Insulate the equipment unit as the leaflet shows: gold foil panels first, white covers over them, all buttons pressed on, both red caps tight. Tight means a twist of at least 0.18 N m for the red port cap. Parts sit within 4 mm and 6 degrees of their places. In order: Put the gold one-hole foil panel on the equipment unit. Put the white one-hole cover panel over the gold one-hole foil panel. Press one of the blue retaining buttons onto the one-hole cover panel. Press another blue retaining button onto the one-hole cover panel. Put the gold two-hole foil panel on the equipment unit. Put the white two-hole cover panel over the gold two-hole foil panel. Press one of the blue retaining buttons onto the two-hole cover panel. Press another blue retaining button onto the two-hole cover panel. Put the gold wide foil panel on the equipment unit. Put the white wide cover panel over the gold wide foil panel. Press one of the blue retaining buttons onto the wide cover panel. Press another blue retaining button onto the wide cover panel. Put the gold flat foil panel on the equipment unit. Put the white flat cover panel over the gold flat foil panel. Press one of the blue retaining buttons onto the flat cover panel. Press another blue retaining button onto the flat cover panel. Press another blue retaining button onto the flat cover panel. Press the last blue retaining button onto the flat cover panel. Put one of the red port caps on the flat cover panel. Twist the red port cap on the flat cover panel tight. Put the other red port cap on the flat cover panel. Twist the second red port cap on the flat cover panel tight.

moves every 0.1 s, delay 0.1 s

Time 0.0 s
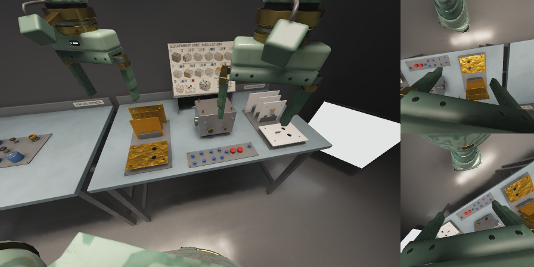C545 R523538298500600500402500517110e592497276 L445539322500600500401500517110e386499282

hold
R500502500e500498498 L500502500
R500508500e500499496 L500508500e500505499
R500513500e500503496 L500513500e500508498
R500511500e500504497 L500511500e500508498
R500504499e500500497 L500504499e500503498
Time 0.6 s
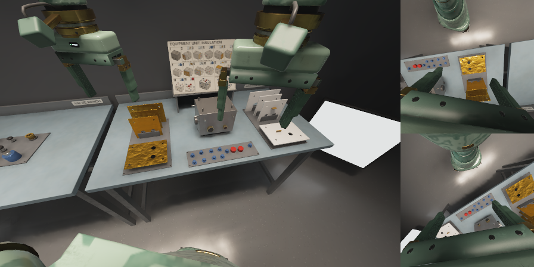C545 R523538297500600500401500517110e591494274 L444539321500600500401500517110e386497281

hold
hold
hold
hold
hold
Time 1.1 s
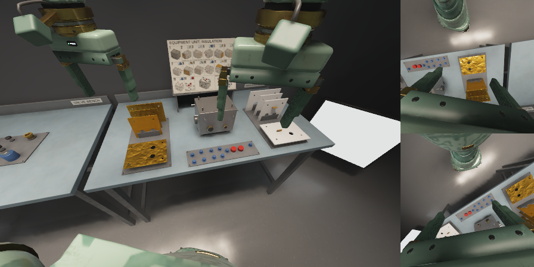C545 R523538296500600500402500517110e591493273 L444539321500600500401500517110e386497280

hold
R498500498499499502500
R496501497498498505500e503503500
R494501495497497507500e505503499
R492500494496496509500e506505500
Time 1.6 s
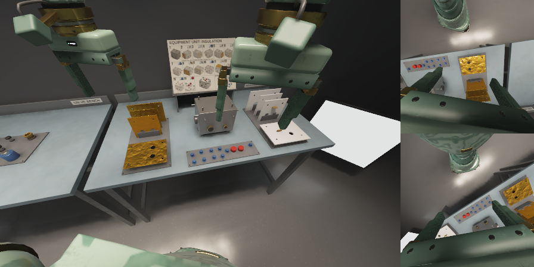C545 R522538296495600498401496515110e592493273 L444539321500600500401500517110e386497280

R489499492495495511500e507508501
R486499491494494514500e509509500
R484496490493494517500e512510499
R482493489493495520500e513513500
R480489488492495522500e514514499
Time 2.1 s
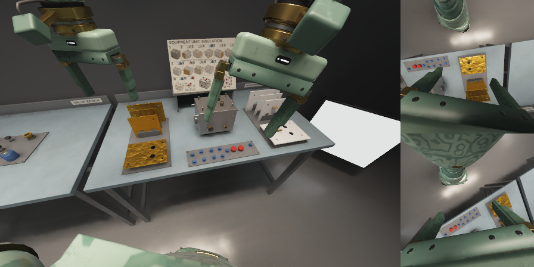C545 R514537291471595485404472507110e597497272 L444539321500600500401500517110e386497280

R479484488492496525500e515515498
R479478490491499528500e517517497
R480472493491501530500e518518496
R482466497491503532500e517520496
R485459502490506534500e518521494
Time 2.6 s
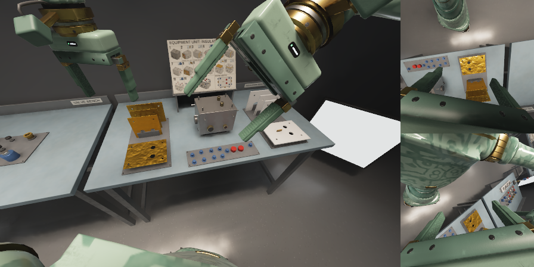C545 R503526286431567472428431512110e604505271 L444539321500600500401500517110e386497280

R491453509489510535500e519522492
R498450518488513535500e520522490
R507450527487517534500e518523490
R516452538485521533500e519524487
R527457547483525531500e519524486
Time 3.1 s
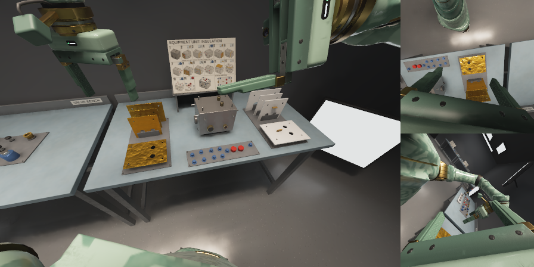C545 R502500296402507484487409540110e614516267 L444539321500600500401500517110e386497280

R538467555481528528500e519523483
R548480560479530525500e518521481
R556495563476531521500e517521480
R562512561473532517500e516522479
R567530557470532513500
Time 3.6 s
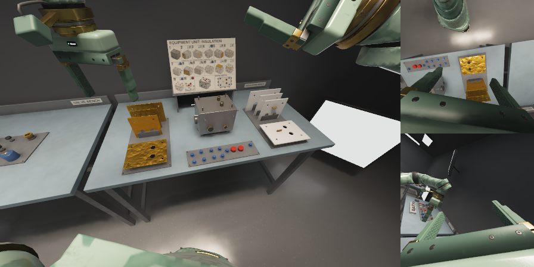C545 R526489327415469542551439560110e624527258 L444539321500600500401500517110e386497280

R569545551467531509500e513518478
R569556544464529507500e510514481
R565561537462527505500e506511488
R561560530462526505500e503506494
R557558521463524505500e500502500
